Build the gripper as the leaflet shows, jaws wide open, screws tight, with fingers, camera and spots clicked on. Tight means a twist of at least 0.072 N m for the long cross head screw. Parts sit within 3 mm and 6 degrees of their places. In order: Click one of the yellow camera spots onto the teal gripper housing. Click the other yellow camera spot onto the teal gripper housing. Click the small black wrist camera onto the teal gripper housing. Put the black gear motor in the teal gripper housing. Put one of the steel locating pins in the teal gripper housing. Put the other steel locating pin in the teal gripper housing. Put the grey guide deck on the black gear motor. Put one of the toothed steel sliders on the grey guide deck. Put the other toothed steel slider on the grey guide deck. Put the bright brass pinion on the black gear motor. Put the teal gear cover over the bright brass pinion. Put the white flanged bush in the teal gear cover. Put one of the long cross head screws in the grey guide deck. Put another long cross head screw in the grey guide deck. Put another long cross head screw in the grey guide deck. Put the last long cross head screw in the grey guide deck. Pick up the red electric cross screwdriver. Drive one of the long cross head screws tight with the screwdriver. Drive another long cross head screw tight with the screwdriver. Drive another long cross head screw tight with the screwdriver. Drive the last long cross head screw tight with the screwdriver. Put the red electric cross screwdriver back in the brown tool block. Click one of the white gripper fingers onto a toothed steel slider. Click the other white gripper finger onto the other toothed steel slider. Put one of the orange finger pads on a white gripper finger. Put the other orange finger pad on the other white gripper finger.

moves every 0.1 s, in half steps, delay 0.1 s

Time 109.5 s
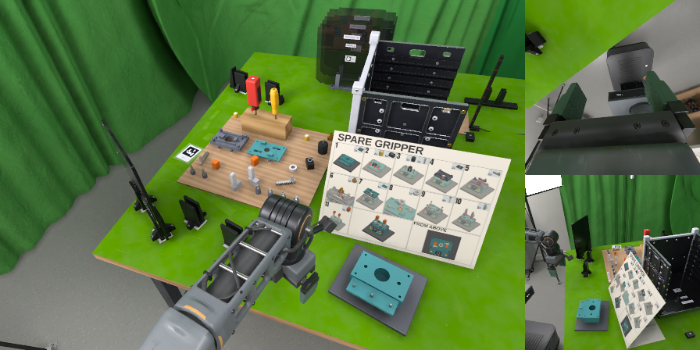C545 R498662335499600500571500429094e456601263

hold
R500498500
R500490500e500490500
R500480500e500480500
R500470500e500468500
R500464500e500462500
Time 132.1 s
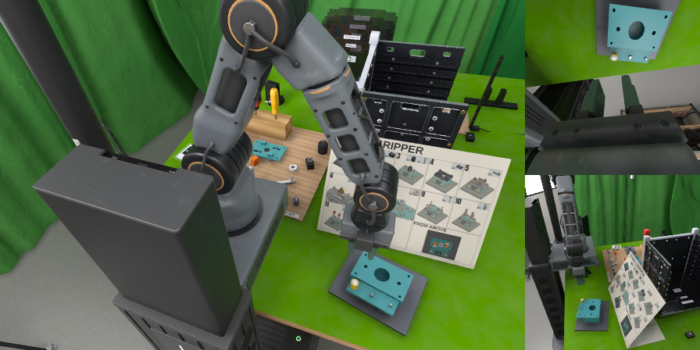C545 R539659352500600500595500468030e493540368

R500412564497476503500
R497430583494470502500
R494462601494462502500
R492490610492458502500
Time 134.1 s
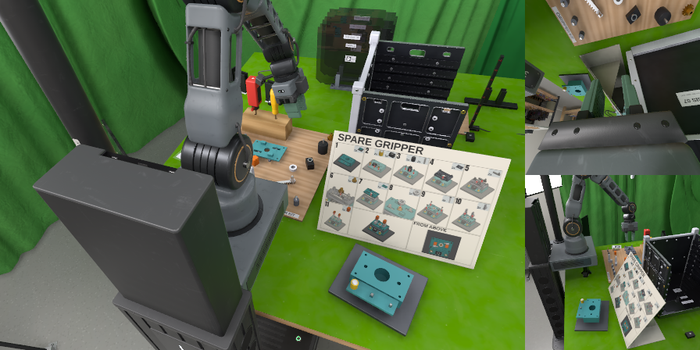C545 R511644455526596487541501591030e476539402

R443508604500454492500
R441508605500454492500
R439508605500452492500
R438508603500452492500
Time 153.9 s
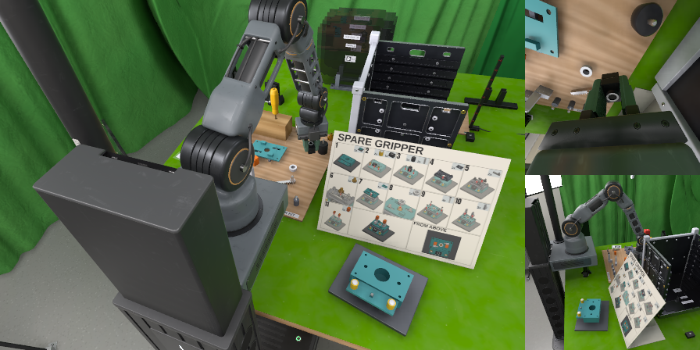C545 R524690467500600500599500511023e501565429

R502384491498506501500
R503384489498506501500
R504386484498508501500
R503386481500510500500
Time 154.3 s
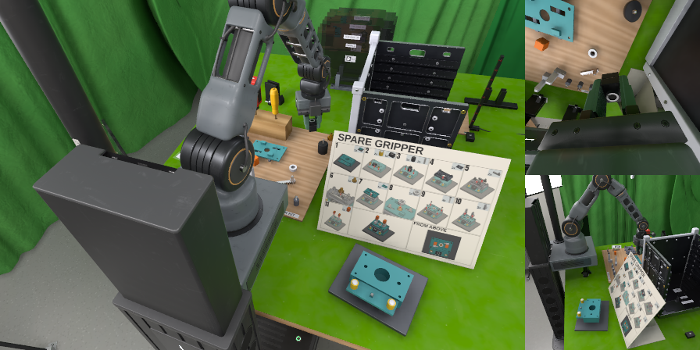C545 R525665466500600500600500508023e493550417

R505388474501514502500
R507390463501520502500
R512408443498530501500
R516432421498542501500
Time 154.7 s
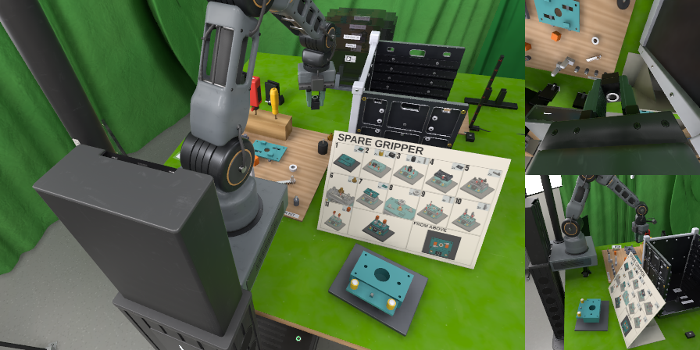C545 R526638460499600501600501497023e485541402

R520472404498550501500
R521504391498556501500
R522520387498560501500
R522524387500560500500
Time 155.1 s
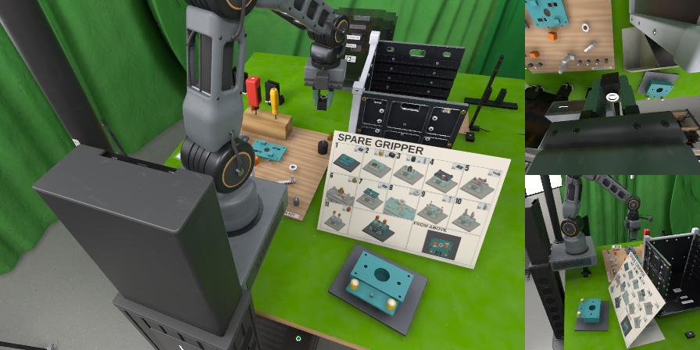C545 R529631441499600500593501464023e479537389

R521526385500560500500
R521526385498560501500
R523524384498560499500
R523524384498560499500
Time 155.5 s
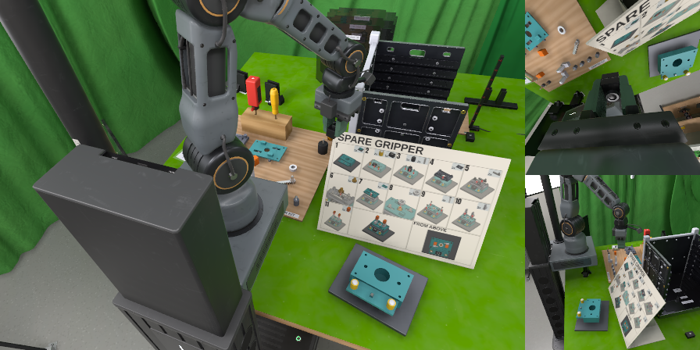C545 R534636417499600501569502428023e475536382

R521524385498562501500
R522524387498560501500
R521524385498560501500
R523524384498560501500
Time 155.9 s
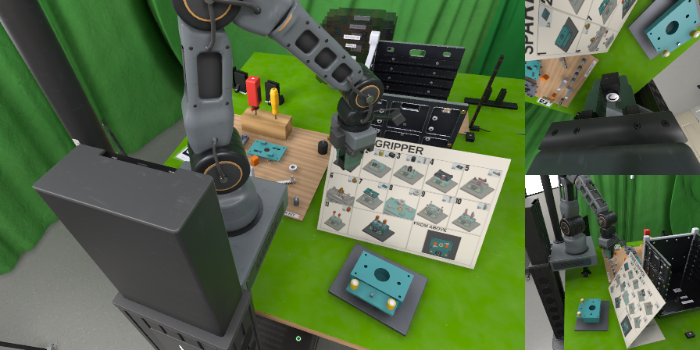C545 R538640394499600501533501406023e476535380

R521524385498560501500
R521526385498560499500
R521528385498560499500
R522534387498558501500
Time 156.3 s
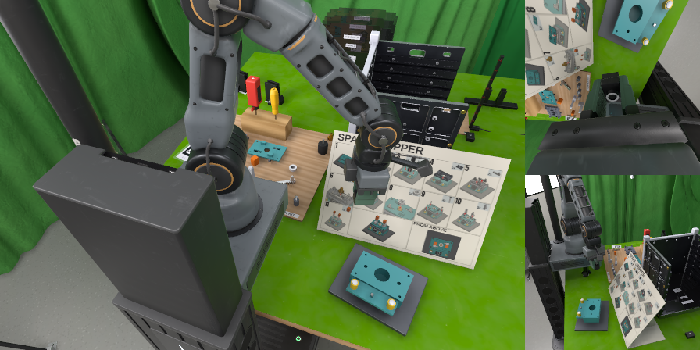C545 R542645373499600501495501400023e482536376

R519554400498552501500
R517576415498544501500
R512594437498534501500
R509606454498524499500
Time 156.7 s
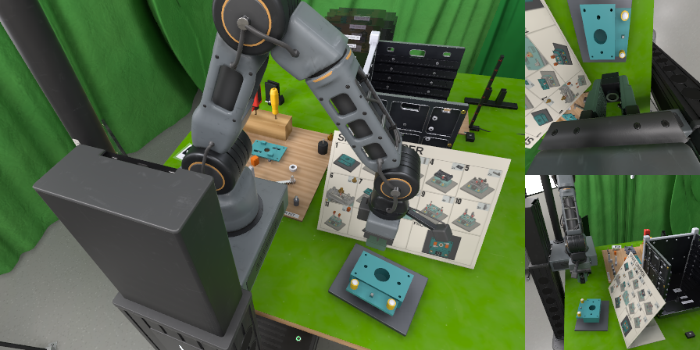C545 R547656350499600501454501411023e496541367

R506614469498516499500
R503616481500510500500
R503606489
R501592496499502498500
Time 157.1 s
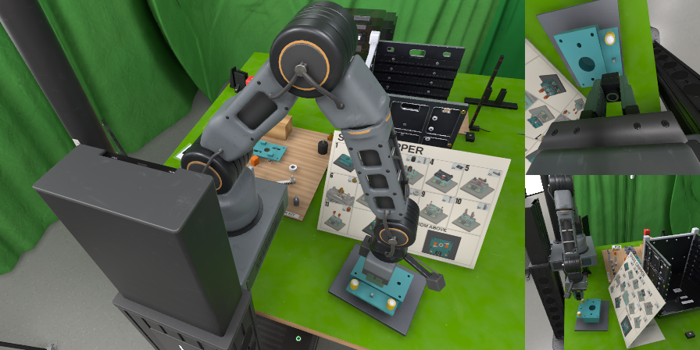C545 R548676343499600501444500417023e513553357

R499560498
R500530500
hold
hold
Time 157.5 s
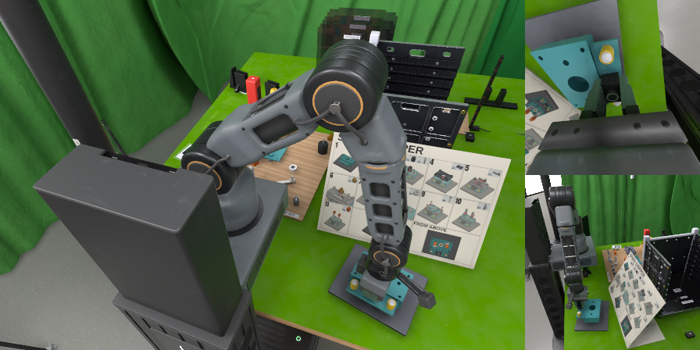C545 R548692342500600501442500418023e522563353

hold
R498502501
R498506499
R498510499
R500512500
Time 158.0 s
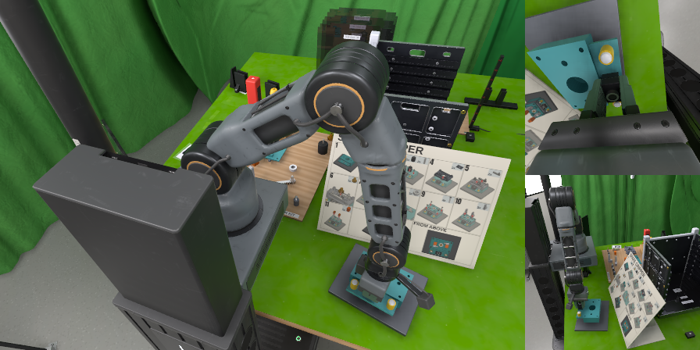C545 R548693342500600501442500418023e522563353

R501514502
R500514500
R500514500
R500516500
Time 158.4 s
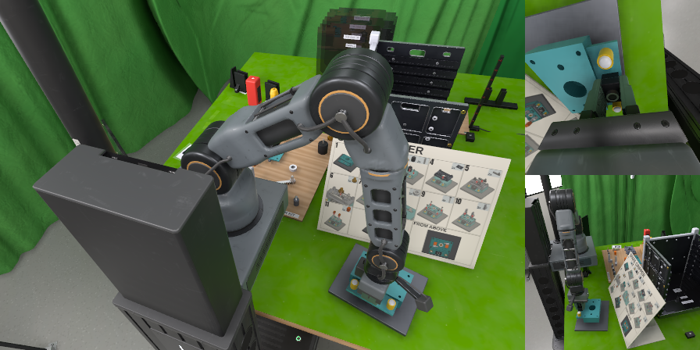C545 R548696342500600501442500418023e524565352

R500518500
hold
R500510500
R500504500
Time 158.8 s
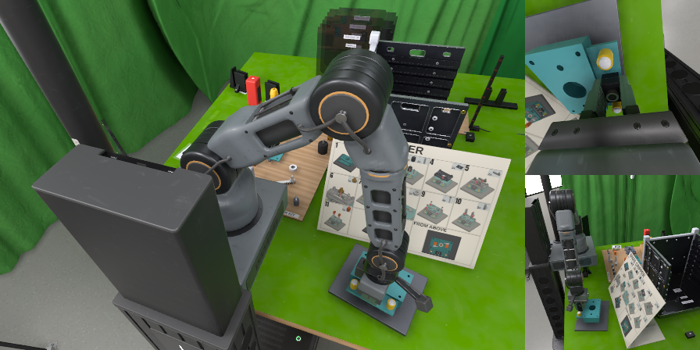C545 R548696342500600500442500418023e524566352

R500498500
R500496500
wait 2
R500498500
R500500500501500502511
hold
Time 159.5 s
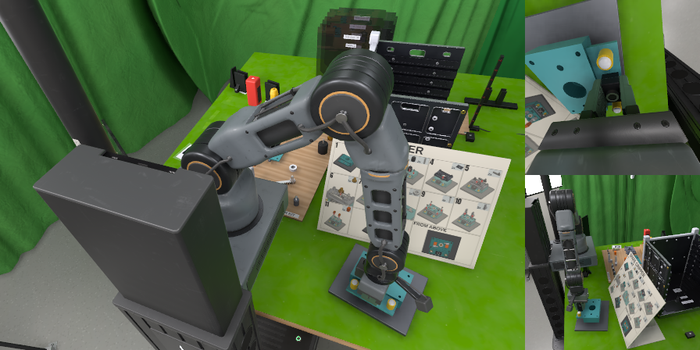C545 R548696342500600501442500418023e524565352

hold
hold
hold
hold
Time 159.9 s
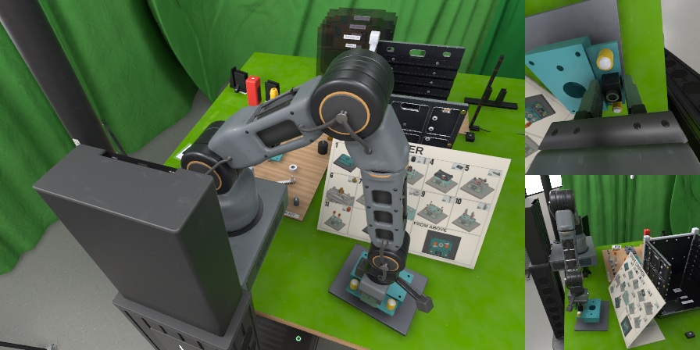C545 R548696342499600501442500418034e524565352

R500498500
R500480500
R501456502
R499424502
R497402505500500500519
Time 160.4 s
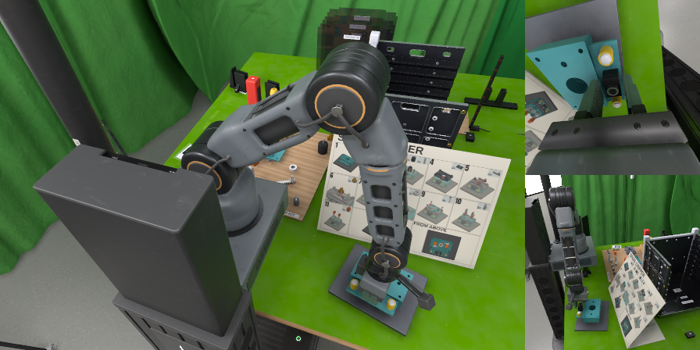C545 R548692342499600501442500418034e521562353

R498388509
R498386515
R496388524
R495390535
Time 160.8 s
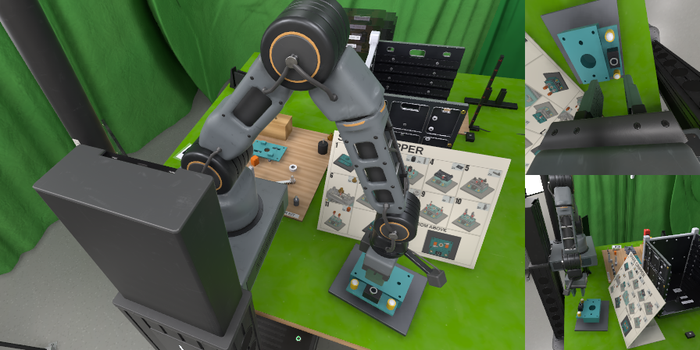C545 R548669344500600501442500418036e506548361

R490398550
R487410568
R482434588
R479456601500500500500
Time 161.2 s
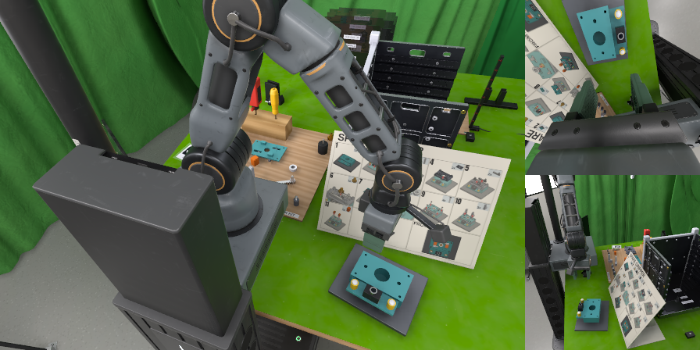C545 R546648354500600500442500418053e489538371

R477476609
R476484614
R475488616
R475490616
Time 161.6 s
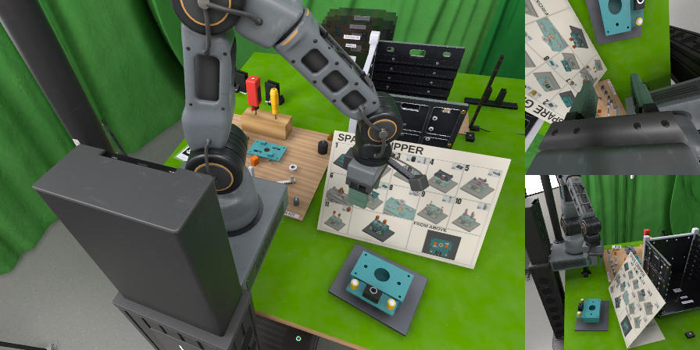C545 R541641375500600499442499418053e477536377

R474490614
R477490616
R479488617
R479488617
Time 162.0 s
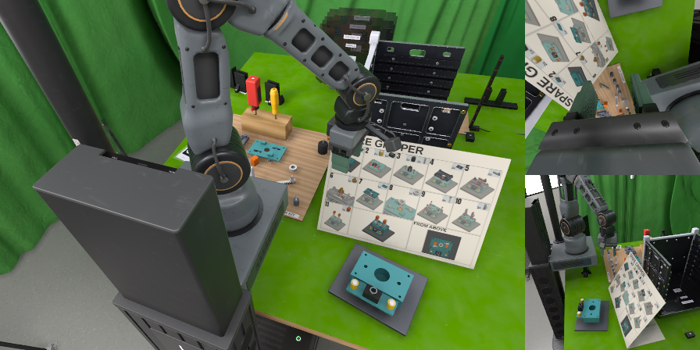C545 R536639399500600499442499418053e473535380

R483488616
R486490618
R488490619
R492490618
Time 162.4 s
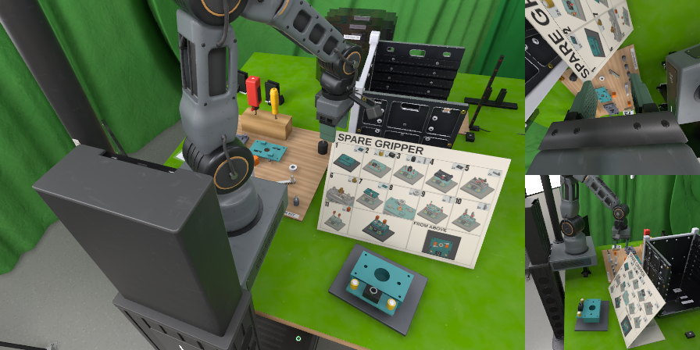C545 R532636423500600499442499418053e477536384

R496488617
R500488618
R505490619
R510494617
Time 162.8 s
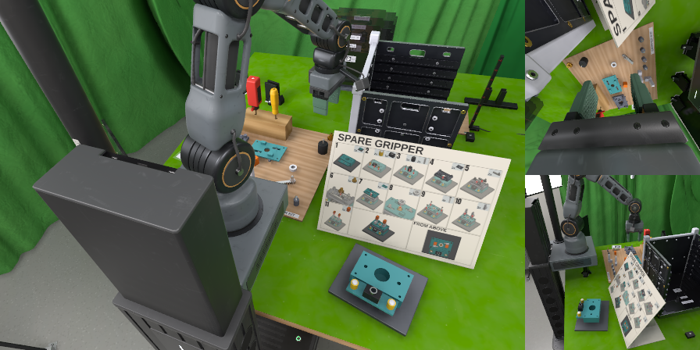C545 R531634447500600499442499418053e483538395

R516510614
R520534606
R519564588
R516588570
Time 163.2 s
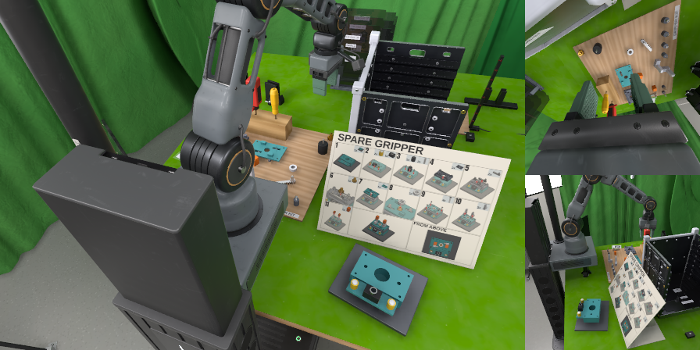C545 R534636471499600499442499418053e491546410

R513604550
R512612538
R509616527
R507618517
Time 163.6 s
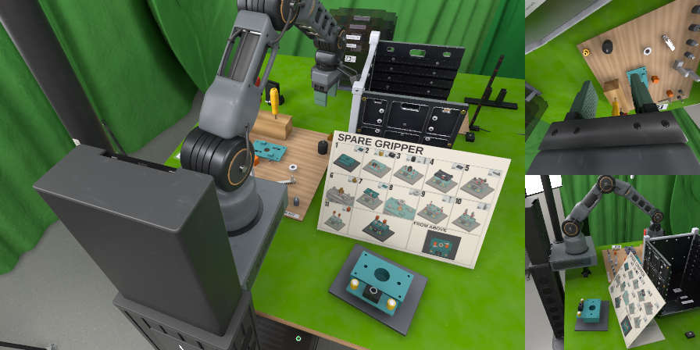C545 R537653481499600499442499418053e498558424

R503618512
R503616510
R502604506
R501586502
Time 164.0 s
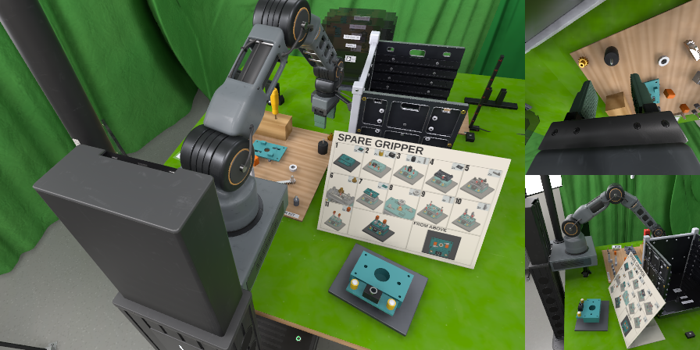C545 R538680485499600499442499418053e504572433

R500550500
R500518500
hold
hold
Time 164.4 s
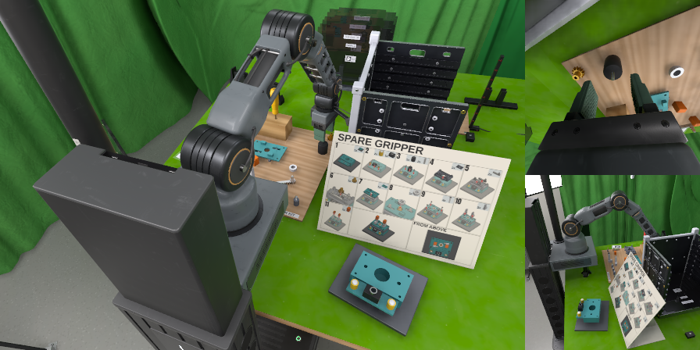C545 R538691485500600499442499418053e506579437

R500514500
R500528500
R500542500
R500546500
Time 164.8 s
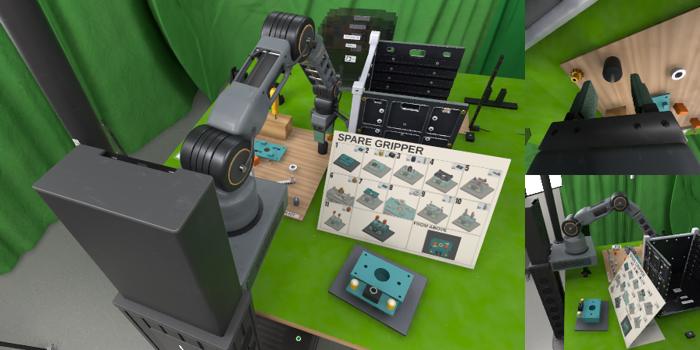C545 R538694485500600499442499418053e507581438

R500542500
R500532500
R500516500
R499506498
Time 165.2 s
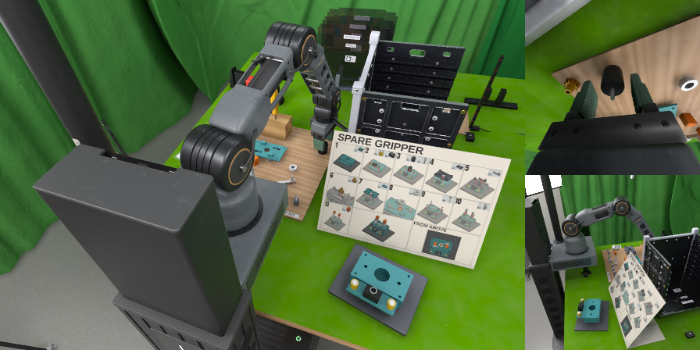C545 R538702485500600499442499418053e508588440

hold
R500500500500500500460
R500500500500500500460
R500500500500500500460
hold
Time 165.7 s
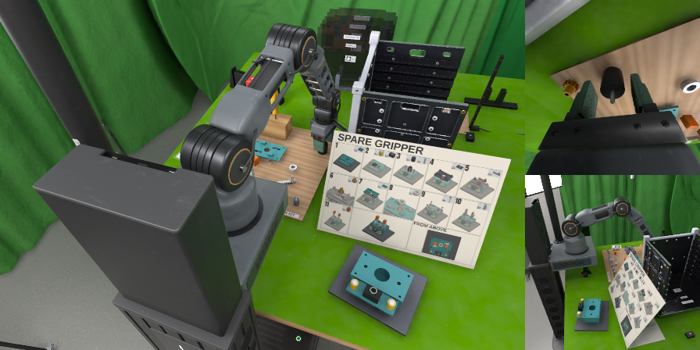C545 R538703485500600500442499418053e508588440

R500500500500500500460
R500500500500500500460
R500500500500500500465
hold
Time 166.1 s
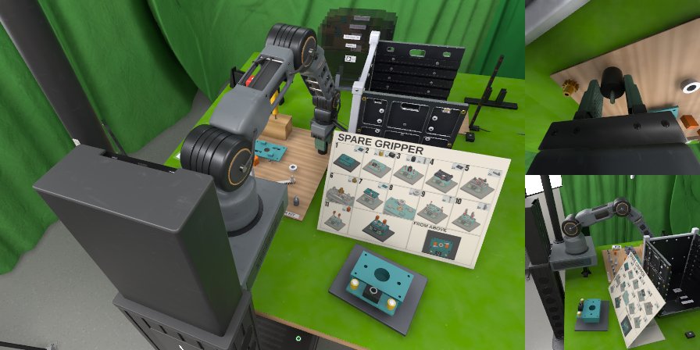C545 R538703485500600500442499418035e508588440

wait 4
R500494500
R500482500
R500448500
R499414498
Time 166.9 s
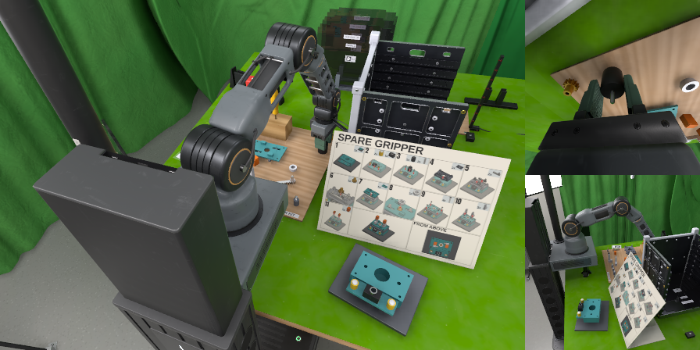C545 R538702485500600500442499418035e508587439

R499392498
R499386496
R497384495
R496384491
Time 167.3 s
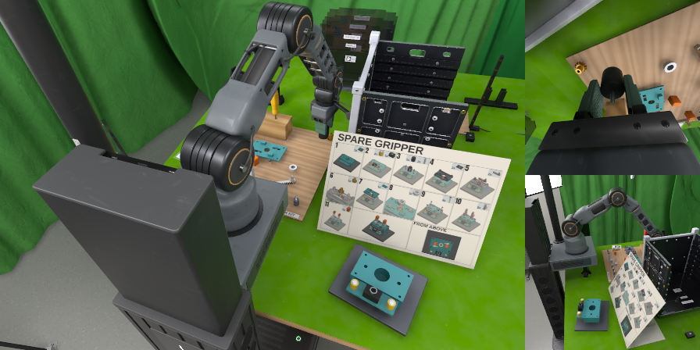C545 R538682485500600500442500418035e504573434

R493386487
R492384486
R491386482
R489386476
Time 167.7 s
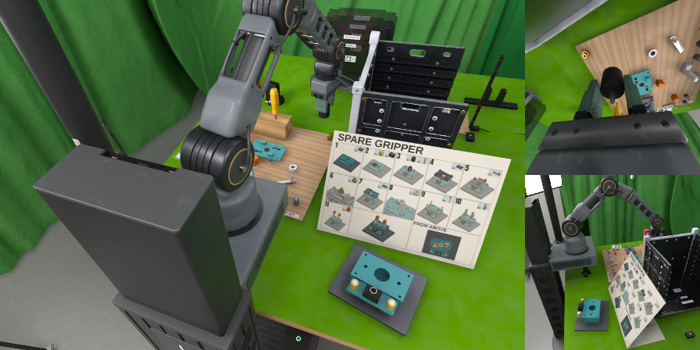C545 R536658482500600500442500418035e498559425

R486390469
R482394461
R477406444
R474422426
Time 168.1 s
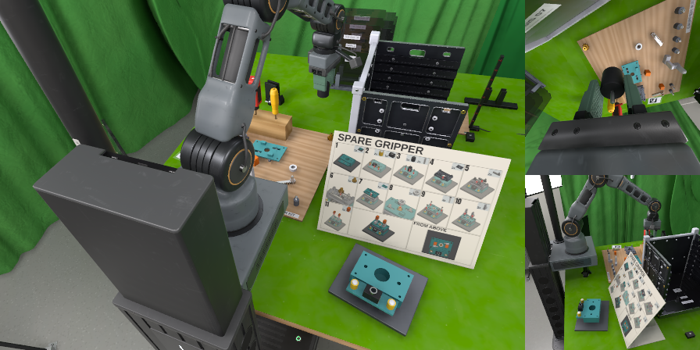C545 R533635476500600500442500418035e491547413

R474454408
R477486397
R485508390
R493516388
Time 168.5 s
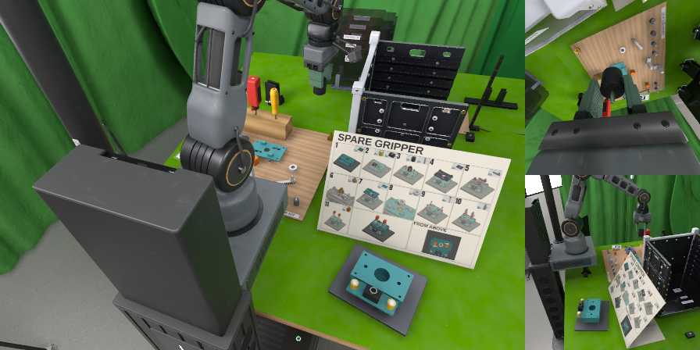C545 R529624461500600500442500418035e482539397

R501520386
R507520386
R515520386
R524520388
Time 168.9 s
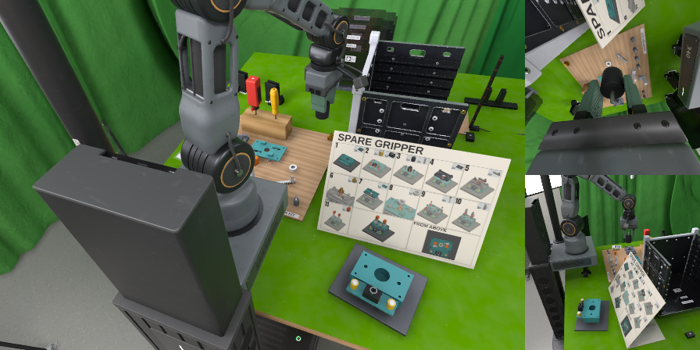C545 R528628435499600500442500418035e475536385

R531520390
R533520392
R537520391
R542520392
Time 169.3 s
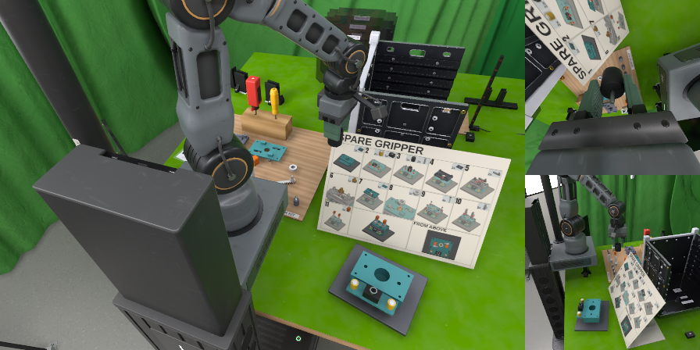C545 R534633412499600501442500418035e471535380

R544520393
R544520393
R547518395
R547522395
